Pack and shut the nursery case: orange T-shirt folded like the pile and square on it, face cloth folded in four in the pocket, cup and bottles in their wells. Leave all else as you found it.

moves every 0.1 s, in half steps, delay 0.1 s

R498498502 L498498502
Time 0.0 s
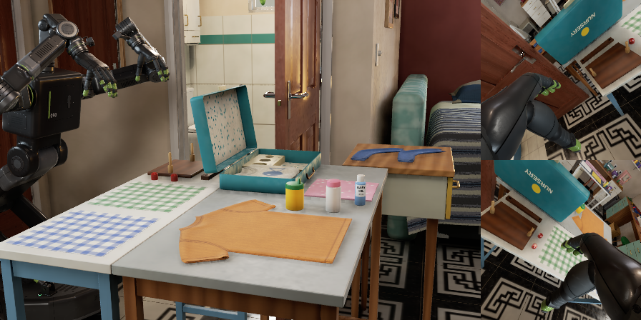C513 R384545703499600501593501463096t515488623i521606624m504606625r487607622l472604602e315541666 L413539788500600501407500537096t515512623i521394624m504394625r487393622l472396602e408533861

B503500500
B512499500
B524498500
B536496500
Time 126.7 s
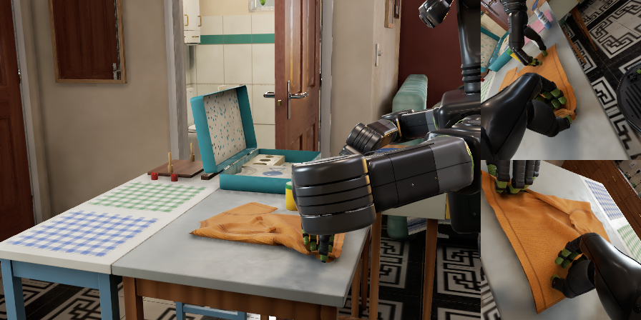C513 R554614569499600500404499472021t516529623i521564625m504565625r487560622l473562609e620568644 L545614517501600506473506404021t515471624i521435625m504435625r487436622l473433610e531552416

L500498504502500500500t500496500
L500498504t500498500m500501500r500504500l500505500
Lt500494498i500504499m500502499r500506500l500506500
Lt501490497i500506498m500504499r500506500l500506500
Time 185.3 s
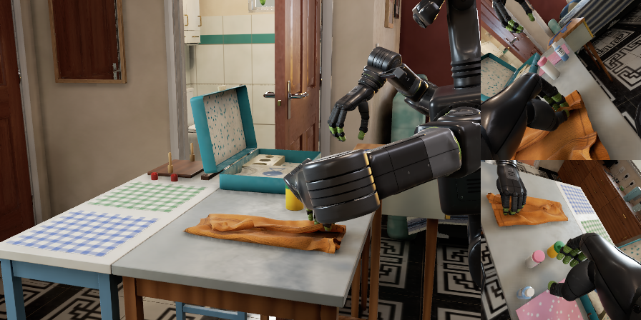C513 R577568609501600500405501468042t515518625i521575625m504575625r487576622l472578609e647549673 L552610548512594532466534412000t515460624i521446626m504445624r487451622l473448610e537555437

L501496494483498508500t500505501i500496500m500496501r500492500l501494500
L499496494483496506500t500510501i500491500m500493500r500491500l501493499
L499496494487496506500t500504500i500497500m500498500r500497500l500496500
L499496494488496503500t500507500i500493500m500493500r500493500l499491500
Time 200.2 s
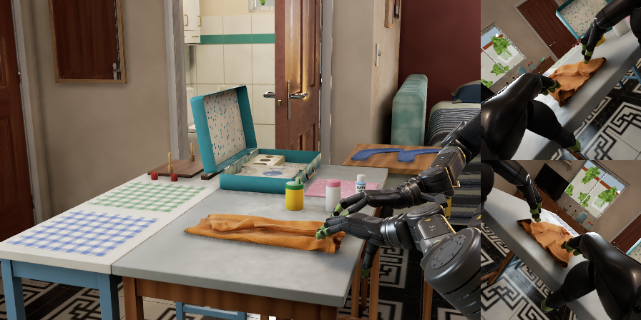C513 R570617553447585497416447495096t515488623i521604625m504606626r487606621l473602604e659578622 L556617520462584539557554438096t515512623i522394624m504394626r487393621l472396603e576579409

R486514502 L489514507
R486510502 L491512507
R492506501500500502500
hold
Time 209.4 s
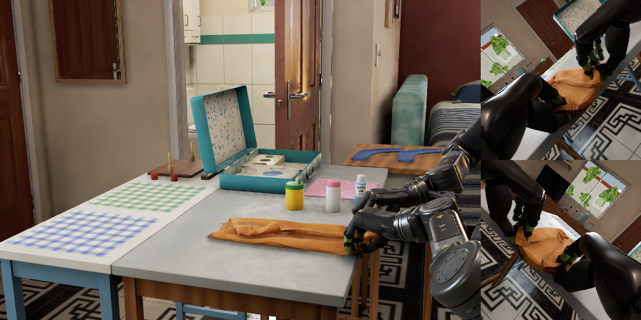C513 R573614547447585496415447495004t515536624i521554625m504557625r488551622l472553609e659582619 L564614523463585539558553438002t516466625i521449626m503450626r487453622l473452610e578584411

R504496500 L498498498
R508494497 L502496496500500502500e496496500
R513494494t501509498 L506494497m501506497
R515492494t501507498 L510492497
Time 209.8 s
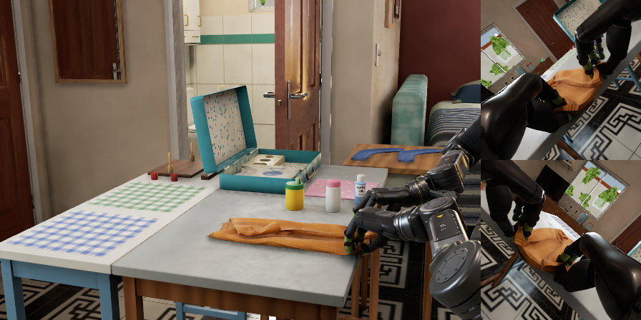C513 R574613546447585496415447495003t515538624i521555625m504557625r488551622l472553609e659582619 L564614522463584539557554438001t516466625i521449626m503450626r487453622l473452610e578583411

R517490494t500506499i500497499 L514490496
R517490494 L515490492
R517488492 L517488490
R513486494500498498500i500496499l500499500 L515486492498500498500
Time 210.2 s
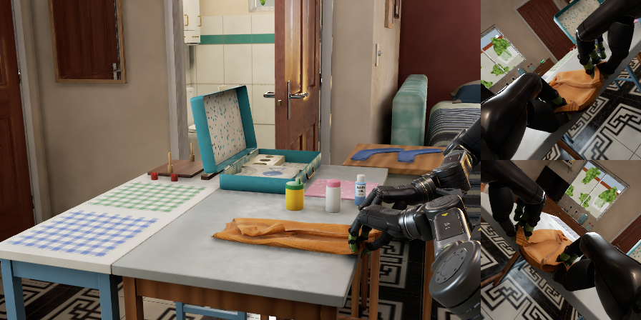C513 R577611545447585496415447495003t515538625i521555626m504557625r488551622l472553609e660582619 L567612521462584539557554438001t516466625i521449626m504451626r487453622l473452610e579583410

R507482495500498496500 L510484497498500496500
R498478500497500494500 L500478502497500494500
R488470501495500491500r500499500 L491472505497500490500
R478464504495500489500 L483466508495500489500
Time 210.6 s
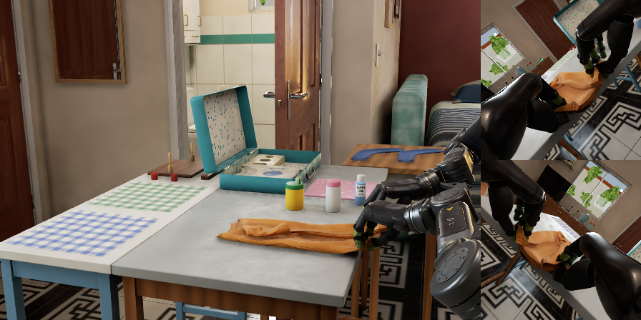C513 R578608545450586495414450495003t515538625i521555626m504557625r488551622l472552609e658580620 L568608521465586538559551437001t516466625i521449626m504451626r487453622l473452610e577582411

R475462507494500485500e457472511 L475462511494500485500
R473460509494500483500e453466513 L473458513494500483500
R471458511494500483500e457462513 L471458511494500483500
R469460514494500483500e459462513 L471458511492500483500
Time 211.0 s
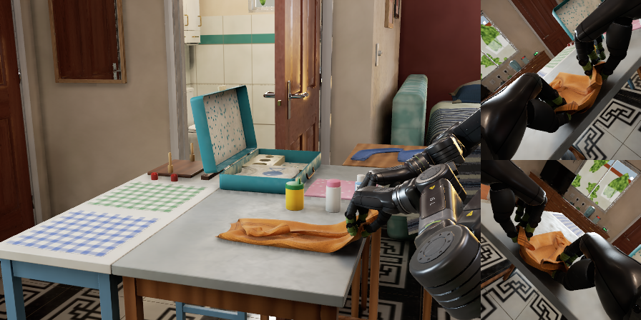C513 R574600546459591491409459497003t515538625i521555626m504557625r488550622l472552609e650574622 L564601523475591534564542436001t516466625i521449626m504451626r487454622l473452610e569576415

R466460516494500483500 L467458510492498483500
R461462514494500481500 L461460513492500481500
R457462515492500481500 L455462513492500481500e466452518
R455464515492500481500 L453464515494500481500e468454518
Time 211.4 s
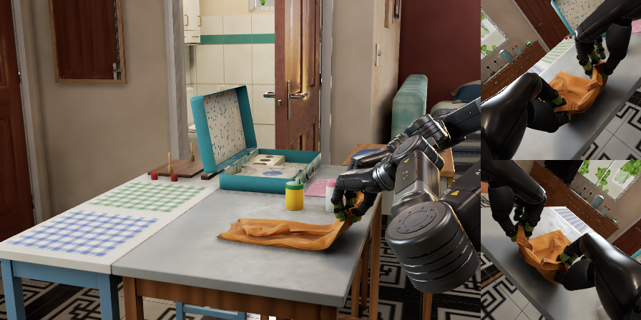C513 R568594548470595488405469499003t515538625i521555626m504557625r488550622l472552609e644568624 L558594525485594529568532434001t516466625i521449626m504451626r487454622l473452610e564571418

R458468517492500485500m500498500 L453470515494500483500e474462517
R460472517494500485500 L455474515494500485500e478470519
R458474517494500487500 L457474515494500487500e480472518
R457476515494500487500t500507498i500495499m500498499l500499500 L461476514495500489500
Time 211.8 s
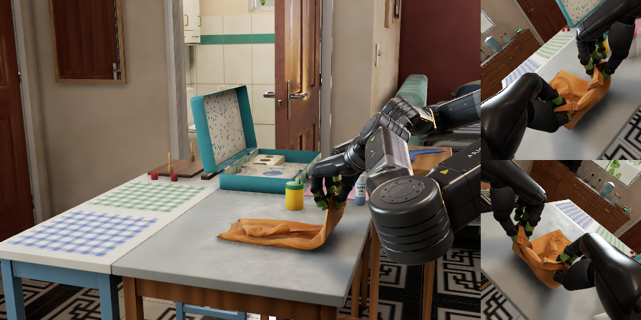C513 R558587552483597482402483500003t515538625i521555626m504556626r488550622l472552609e635560624 L548588528498597524572518433001t516466625i521449626m504451626r487454622l473452610e557561423

R459480513495500489500 L463480514497500488500
R459482513497500490500 L463482514497500490500
R463488512497500492500r500499500 L465484514497500490500
R467490512497500492500 L467484514497500492500
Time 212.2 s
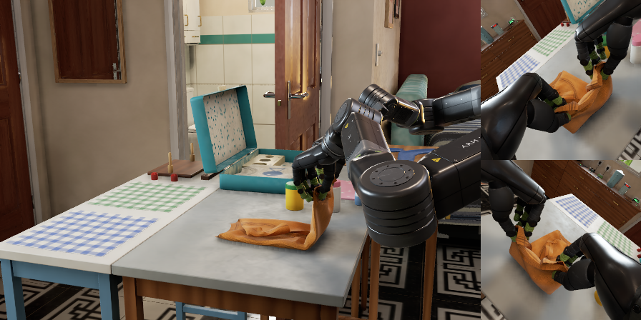C513 R551584554490597479401490500003t515538625i521555626m504556625r488550622l472551609e631558623 L541585531505597522573512432001t516466625i521449626m504451626r487454622l473452610e555558426

R471490511497500492500 L469488512497498494500
R479490508497500494500 L477492509498498496500
R491494505 L488496503
hold
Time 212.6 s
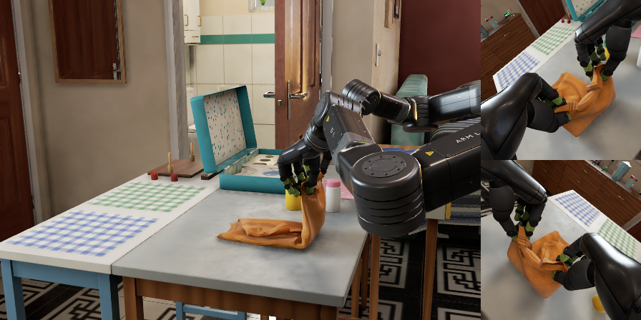C513 R544582557495597477400495500003t515538625i521555626m504556625r488549622l472551609e627556622 L535583533510598520574506433001t516466625i521449626m504451626r487454622l473452610e553556430

L502498498500500500500
hold
hold
R500498500
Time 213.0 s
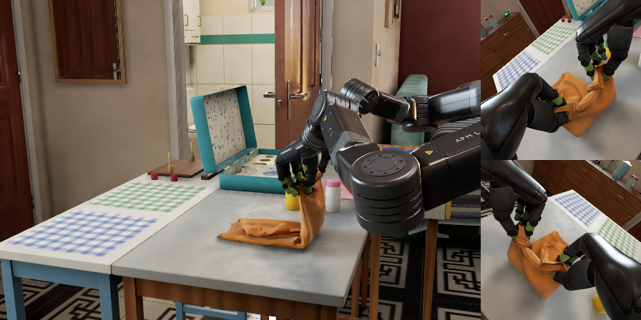C513 R544582557495597477400495500003t515538625i521555626m504556625r488549622l472551609e627556622 L534583533510598520574506433001t516466625i521449626m504451626r487454622l473452610e553556430

hold
hold
R490498503500500498500 L491498505500502498500
R479500510500500496500 L477498511500502496500
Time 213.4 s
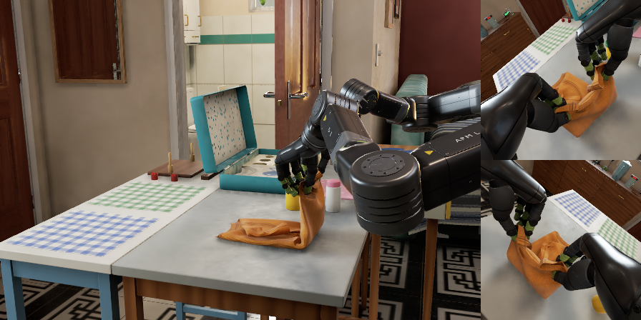C513 R543582557496597477400496500003t515538625i521555626m504556625r488549622l472551609e626556621 L534583534511598519573506432001t516466625i521449626m504451626r487454622l473452610e553556431

R469502514497502494500 L467500514497500494500
R465504514497502494500 L463504514497500492500
R461504514497500494500 L464506516497500494500
R460506517499500494500 L462506516499500494500
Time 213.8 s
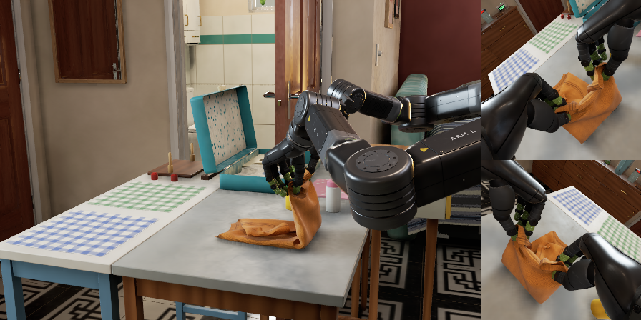C513 R536584560500597476400500501003t515538625i521555626m504556625r488549622l472551609e623555619 L527584537515597518573501432001t516466625i521449626m504451626r487454622l473452610e551555436

R458508519497502494500e474490485 L460510517499500494500
R460510517497502494500 L455514515497500492500
R458512517497500492500 L455516515497500492500
R457514513497500492500i499495498 L457516515497500492500e494492535
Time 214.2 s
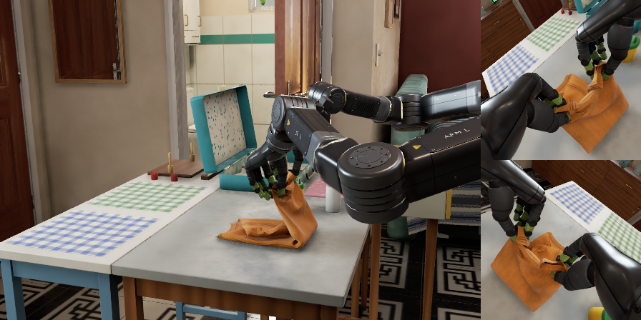C513 R528586564505596474400506501003t515538625i521555626m504556625r488549622l472551609e617554616 L518587540521596516573495432001t516466625i521449626m504451626r487454622l473452610e550555442

R455518515497500492500 L459518515497500492500
R457522515497500492500t501509497 L459522515497500492500
R460526517497500492500t501507498 L461528514497500492500
R464528518497502494500t501509497 L461530514497500494500
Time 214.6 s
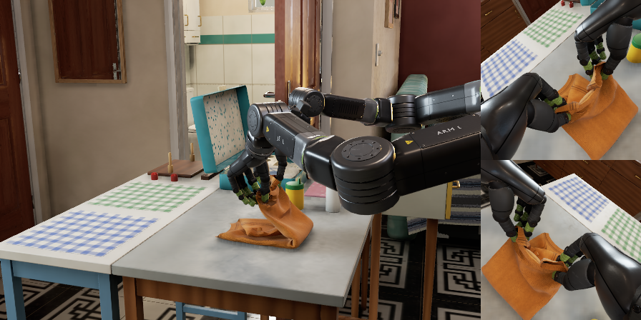C513 R519591567511595471401512501003t515538625i521555626m504556625r488549622l472551609e611554610 L509592543527595514572489432001t516466625i521449626m504451626r487454622l473452610e550554450

R466532516497502494500t501510497i500494498m500498499 L461532514497498494500
R469532514497500494500t501511497 L463532514497498494500
R469528512499500494500t501512496i500493498m500497499 L467530512497500494500
R471524513500500496500t501513496 L471526509498500496500
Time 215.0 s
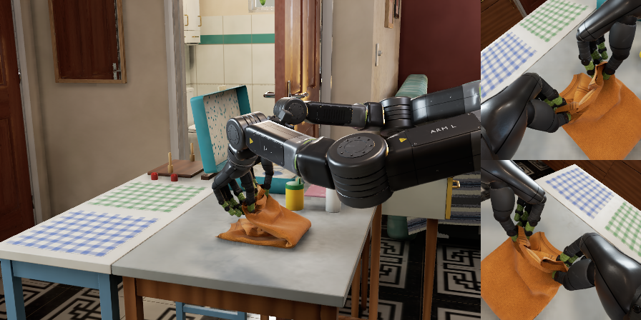C513 R512597570515594469401517501002t515538625i521555626m504556625r488549622l472551609e605555603 L502599546532594512572484432001t516466625i521449626m504452626r487454622l473452610e550554460

R473522511500500496500i499492497 L475524509498500498500
R475522511t501512496i499493497 L477522511500500498500
R479520508500500498500t501511497 L479520508500500498500
R485518508500500498500t501510497i499494498 L483518506500500498500
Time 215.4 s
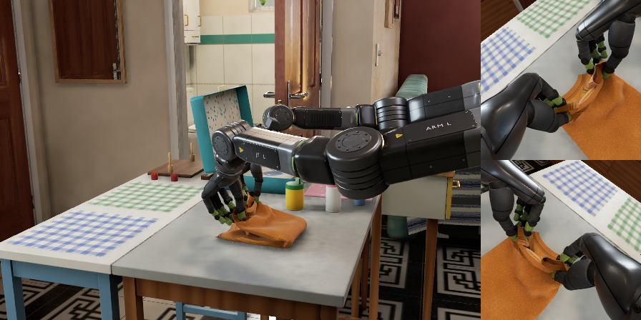C513 R507602572518593469402519501002t515538625i521555626m504556625r488549622l472551609e600554596 L497604548534593511571482432001t516466625i521449626m504452626r487454622l473452610e552553470

R489516505500500498500t501507498i499495499m500498500 L486514504498498498500
R490514503500502498500 L490512501
R492510501m500498499l500499500 L494508499498500498500
R496508500500500498500i500494498r500499500 L498506498
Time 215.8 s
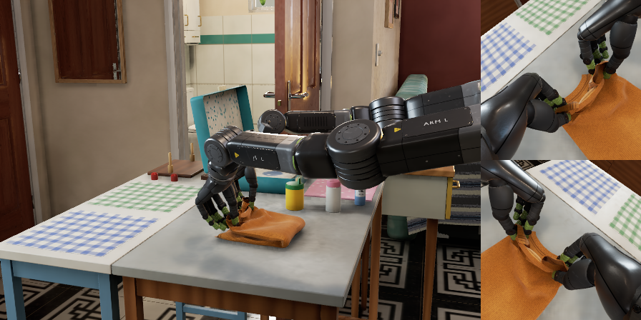C513 R504606573519593468402521501003t515538625i521555626m504556626r488549622l472551609e597554591 L494607549535593510571480433001t516466625i521449626m504452626r487454622l473452610e554551477

Rt501508498
R502500500500500500500m500498499
hold
hold
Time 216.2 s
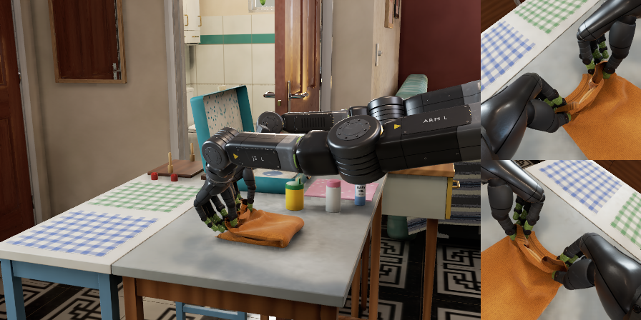C513 R503607573520593468402521501003t515538625i521555626m504556625r488548622l472550609e596553590 L493607549536593510571480433001t516466625i521449626m504452626r487454622l473452610e554551479

hold
hold
hold
R506496497
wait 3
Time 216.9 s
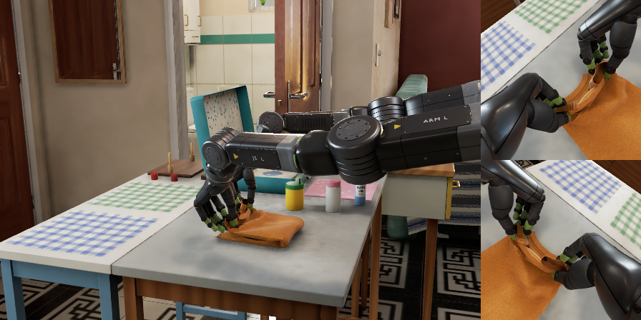C513 R504606573520593468402521501003t515538625i521555626m504556625r488548622l472550609e597553590 L493607549536593510571480433001t516466625i521449626m504452626r487454622l473452610e554551479

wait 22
Rt500507497i500495498r499501500l500501500 Lt500486496i499507498m500503499r500498500l500498500
Rt500503499i500499499m500500499r499505500l500505500 Lt500491497i500501499m500497499r500494500l498493501
Rt500499499i500503499m500502500r500508500l500507500 Lt499497499i500494500m500492500r500493499l499490500
Rt500498499i499504499m500503500r500508500l500509500 Lt500498499i500489501m500491499r501492500l500492500
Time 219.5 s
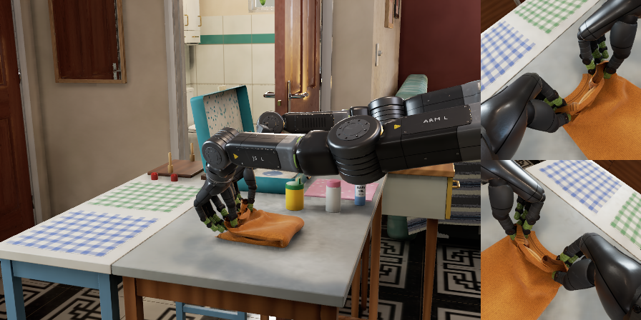C513 R504606573520593468402521501004t515537625i521556626m504557625r487552621l472554609e597553590 L493607549536593510571480433003t515466625i521448626m504448625r487449621l472446610e554551479

Rt500498499r500507500 Li500488500m500492500r500492500l500495499
Rt500498500r500504500 Li500494499m500496500l501496500
Li500500499m500499500
Rt500499500i500501500m500501500r500502500l500502500 Lt500501500r500498500l501497500
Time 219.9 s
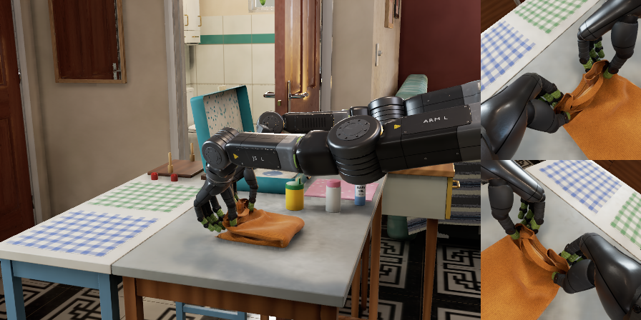C513 R504606573520593468402521501009t515535624i521559625m504559625r487559621l472560609e597553590 L493607549536593510571480433009t515465624i521440625m504441625r487441621l473439610e554551479

Rt500497500i500503500m500504500r500504500l500504500 Lt500504500i500499500m500497500r500496500l500496500
L504496498
Rt500497500
Rt500499500
R504494498t500495500i500505500m500504500r500505500l500505500 L506496497t500505500i500495500m500496500r500496500l500495500
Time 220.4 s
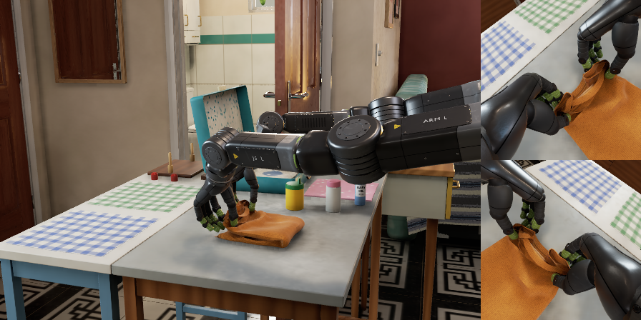C513 R504606573520593468402521501015t515532624i521562625m504562625r487563621l472564609e597553590 L493607549536593510571480433015t515468624i521438625m504438625r487437621l472436610e554551479

L506494497m500496500r500496500
hold
R504496500t500499500i500501500r501500500l501501500 Lt499500500i501500500m500499500r500499500l500500499
Rt500495500i500505500m500505500r500505500l501505500 L504496496t500505500i500495500m500495500r500495500l500495500
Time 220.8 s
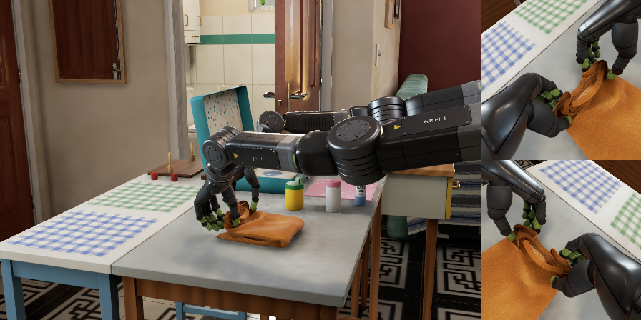C513 R504606573520593468402521501024t515528624i521566625m504566625r487567622l472569609e597553590 L494607549536593510571480433024t515473624i521434625m504434625r487434621l472431610e554551478

R506494499t500498500i500502500m500503500r500502500l500502500 L504494496t500502500i500498500m500497500r500497500l500498500
R506492499t500494500i500505500m500505500r500505500l500505500 L506494495t500506500i500495500m500495500r500495500l500494500
R506490499i500505500m500505500r500504500 L506492495t500504500i500495500m500495500r500495500
R506490501t500494500i500506500m500505500r500506500l500506500 L506492495t500506500i500495500m500495500r500495500l500495500
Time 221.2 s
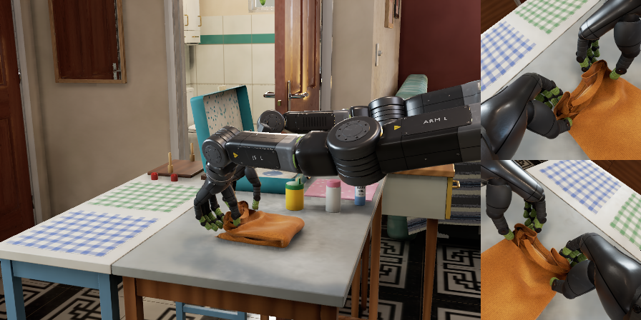C513 R504605573520593468402521501032t515524624i521570625m504571625r488571622l472573609e597553592 L494606548536593510571480433032t515477624i521430625m504430625r487429621l472427609e553551477

R506490501t500495500i500505500m500505500r500505500l500506500 L506488497i500495500m500495500r500495500
R506488499t501495500i500504500m500504500r500504500l500505500 L506486497t500504500m500496500r500496500l500496500
R506484497i500504500m500504500r500504500 L506484495t500503500i500496500m500496500r500496500l500497500
R506478499t500495500i500504500m500504500r500504500l500504500 L507480495t500505500i500496500m500496500r500496500l500495500
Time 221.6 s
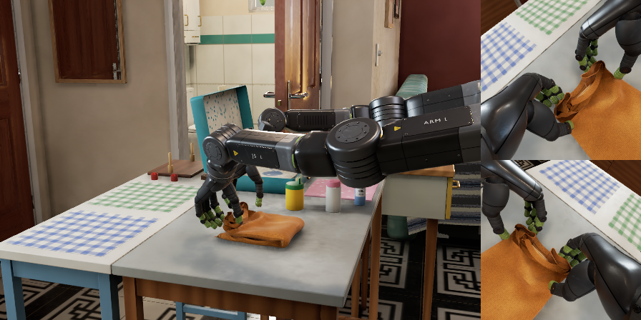C513 R505604573520593468402521501044t515518624i521577625m504577625r488577622l472579609e598553593 L494605548536593510571480433043t515482624i521424625m504424625r487423621l472422609e553551475

R508476499i500504500m500504500r500504500l500507500 L509476495t500503500i500496500m500496500r500496500l500495500
R510472499t500495500i500504500m500504500r500504500l500505500 L509472495t500505500i500496500m500496500r500496500l500495500
R511470495t500496500m500504500r500504500l500506500 L507470493m500496500r500497500l500493500
R513466494t500495500i500504500m500504500r500505500l500502500 L509472495t500505500i500496500m500496500r500496500l500497500
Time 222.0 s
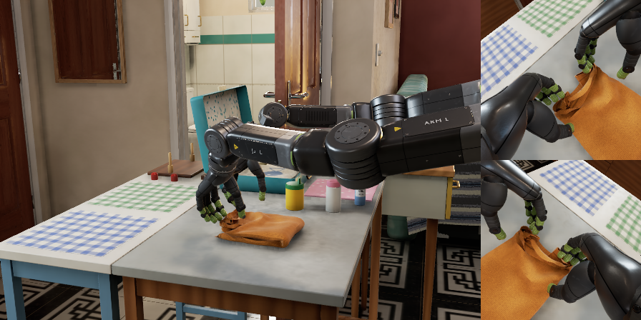C513 R506599573520593468402521501054t515513624i521581625m504581625r488582622l472586609e599552596 L495600547535593510571480433052t515486624i521419625m504419625r487418621l472416609e551551471

R516466496t500495500m500504500l500503499e508486519 L511474495t500505500m500496500l500495499
R524462499502496504500t500495500i500505500m500504500r500504500e518488530 L513474494500498504500t500505500i500495500m500496500r500496500l501498500e494492479
R536458502505494507500t500496500i500503500m500504500l500505499e529492543 L516472496499496508500t501505500i500497500l500495499e493492471
R549450504509490511500t500496500i500505500m500504500r500504500l501500500 L518472496497494510500t501504500i500495500m500496500r500495500l500498500
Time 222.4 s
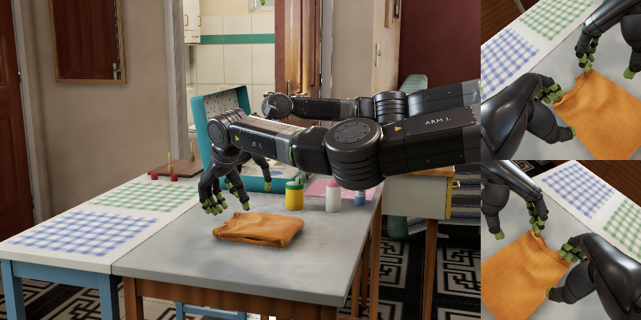C513 R510592573519593470402519500064t515507624i521586625m504586625r488587622l472589609e604550602 L497595546534594510572481433063t514492624i521415625m504414625r487414621l472410609e550549466

R561450507512488513500t500495500i500504500m500503500r500502500l500501500 L522476497495494513500t500505500i500496500r500497500l500498499
R570450510512488515500i500505500m500504500r500505500l500503499 L522478499496492515500t500505500i500495500m500495500r500495500l500497499
R572452514512486515500t500494500i500505500 L522480501496490517500t500506500i500495500l500496498
R574458512512486515500i500504500m500505500r500506500l500505498 L523482503496488515500i500495500m501495500r500494500l500496499
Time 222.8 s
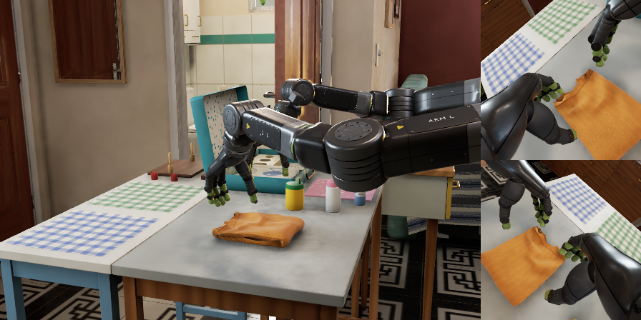C513 R520584575512597477401511494073t515503624i521591625m504590625r487590622l472592608e612549612 L500591546526596509576485437071t515497624i521410625m503410625r487410621l472408608e549549461

R575464507510486515500t500494500i500506500m500503500l500504498 L525486503494488515500t500506500i500494500l500497499
R573480504510488513500i500504500m500505500r500505500l500504498 L523492503493488513500m500494500r500494500l500495498
R569492502507490511500t500495500i500503501m500502500r500504500 L520496502495490511500t500506500i499496501m500497500l500496498
R566498500507490509500i500504500m500506500r500506500l500503499 L519498504497490508500i500496500m500494500r500494500l500496498
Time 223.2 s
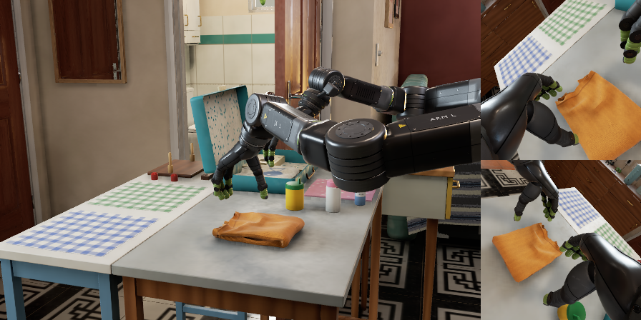C513 R536577577502599487401500485086t515496624i521598625m504596625r487597622l472598606e628550624 L504589547514599506583492445086t515504624i521403626m504404625r487403622l472403606e549548458

R566498500505490507500t500497500m500502500r500503500l500501500 L519500504497488508500t500504499i500495499m500497500
R570496498505492507500t500496499i500505499m500507500r500505500l500504498e560494529 L519502506495488507500t500504499i500496499m500493500r500494500l500495497
R572496496505492507500t500499500i500502500m500502500r500501500l500501499e563490527 L519502506495488507500t500501500i500496499m500497500r500497500l500498499e499494512
R574496494505492507500t501497499i500503499m500506500r500505500l500504498 L519502506495486507500t500503499i500494498m500495500r500496500l500496498
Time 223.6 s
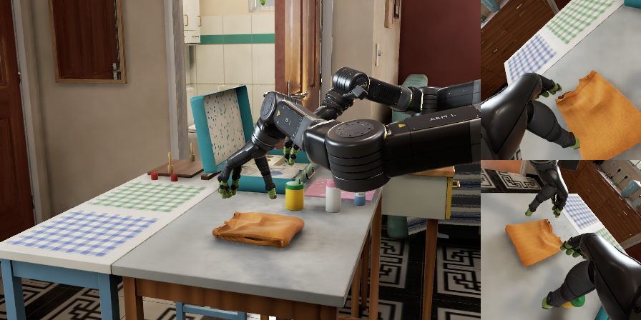C513 R548577578497599490402495480094t515492624i521602625m504599625r487601622l472600605e638550629 L507589548509600505587495451094t515509624i521401626m504399626r487398622l472400605e549549458

R572494494505492507500t501501501i500499501m500501500r500501500l500501500 L517502508497486508500t500499500i500498499m500500499r501500500l499498499
R574496496505492507500t500497499i500502499m500504500r500503500l499504498 L517508510497486506500t500502499i500497499m500497500r501498500l499497498
R576496495505492507500t500501500i500499500m500499499r500499500l500501500 L517508510497484506500
R580498495505492506500t500498499i500503499m500503500r500502500l500502499 L517512510494484505500r500498500l500498499
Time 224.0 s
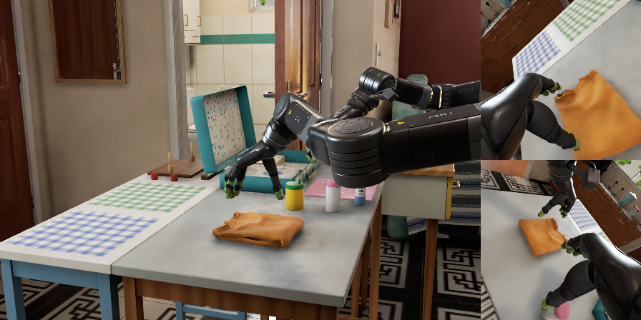C513 R564577577491599494404489473096t515489623i521602625m504604626r487605622l472603603e655547634 L511591550503600502592498461096t515510623i521398625m504395625r488395622l472397603e549548462

R582498493503492506500 L517516512494484505500t500501500l501500500
R562500493502494504500 L511514509496488504500l501500500
R532498494 L506506503
L500500498500498500500l500499500
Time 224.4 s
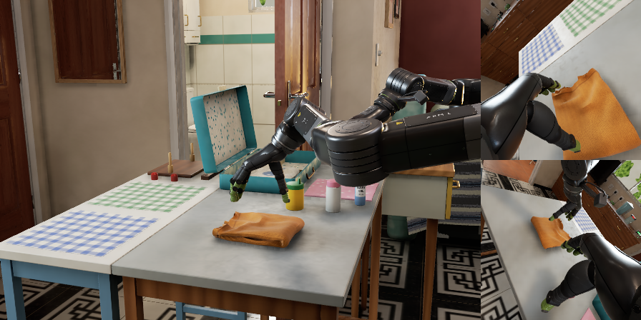C513 R577577577487599496406486469096t515488623i521606624m503607625r487607622l472604602e667544636 L513594553500600500595500470096t515512623i521395624m504394625r488393622l472396603e550549467

hold
hold
hold
hold
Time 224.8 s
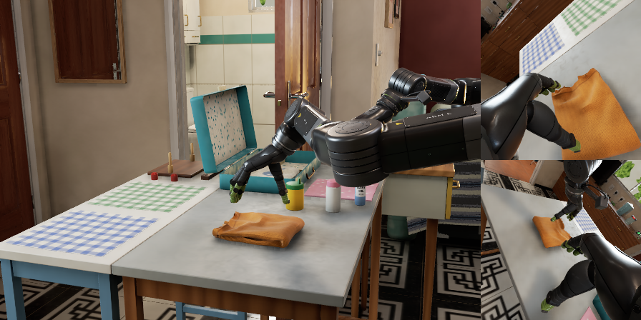C513 R578577577488599496406487469096t515488623i521606624m503607626r487607622l472604602e667544636 L513594553500600499596500471096t515512623i521395624m504394625r488393622l473397603e550549467

L504496496
L504496496
hold
hold
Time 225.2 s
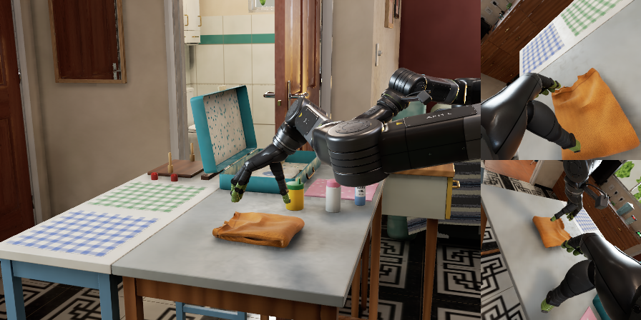C513 R578577577488599496406487469096t515488623i521606624m503607626r487607622l472604602e667544636 L513594552500600499596500471096t515512623i521395624m504394625r488393622l473397603e550549467

L500504500
L500512504
L500522504500500502500
L503524506
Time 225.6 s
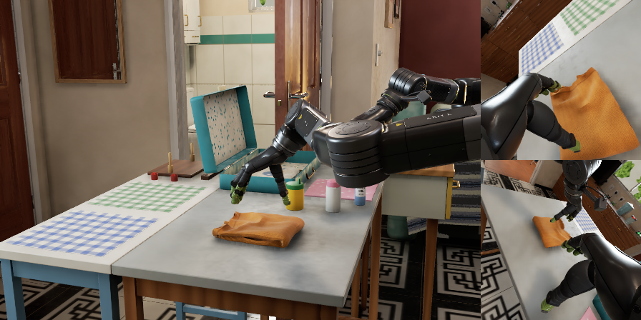C513 R578577577487599496406487469096t515488623i521606624m503607626r487607622l472604602e667544636 L513596553500600499596500471096t515512623i521395624m504394625r488393622l473397603e551550467

L502528504502500502500
L502530504
L500534502500500502500
L501532506
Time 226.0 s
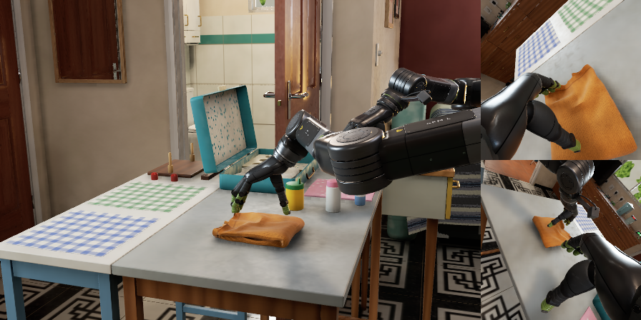C513 R578577577488599496406487469096t515488623i521606624m503607626r487607622l472604602e667544636 L513603554498600500596501471096t515512623i521395624m504394625r488393622l473397603e552554468

L500530504500500502500
L500526502e502508504
L502522500502500502500e502506502
L502518500
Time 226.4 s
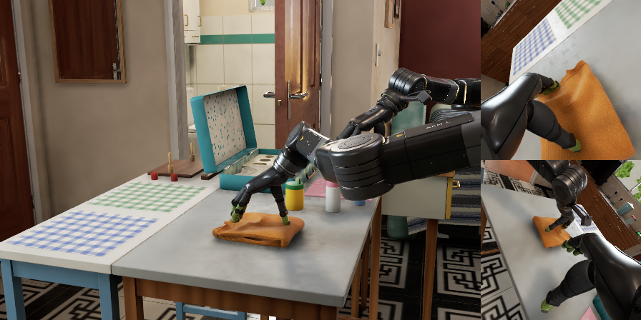C513 R578577577488599496406487469096t515488623i521606624m503607626r487607622l472604602e667544636 L513609555497600500596502471096t515512623i521395624m504394625r488393622l473397603e553556470

L502510498
L500504498
hold
hold
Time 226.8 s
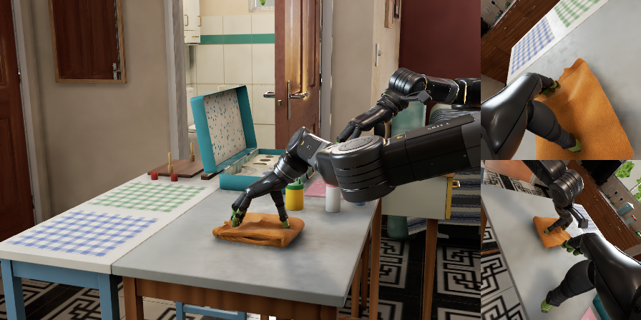C513 R578577577488599496406487469096t515488623i521606624m503607626r487607622l472604602e667544636 L513611556497600501596503471096t515512623i521395624m504394625r488393622l473397603e553557470

hold
Lt501500500
hold
hold
L500498498
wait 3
L502500498
L502502498
L500504498
L500504498
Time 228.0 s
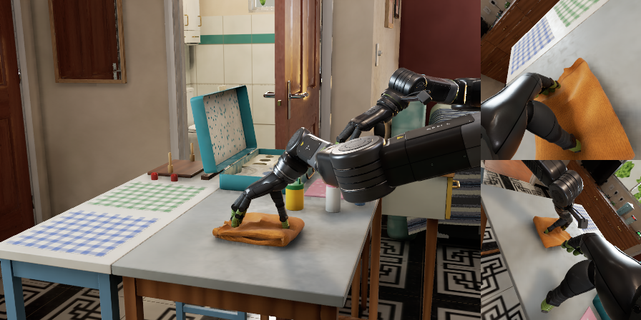C513 R578577577487599496406487469096t515488623i521606624m503607626r487607622l472604602e667544636 L513611556497600501596503471096t515512623i521395624m504394625r488393622l473397603e553557470

L502504498
L502504498
hold
Lt499499500
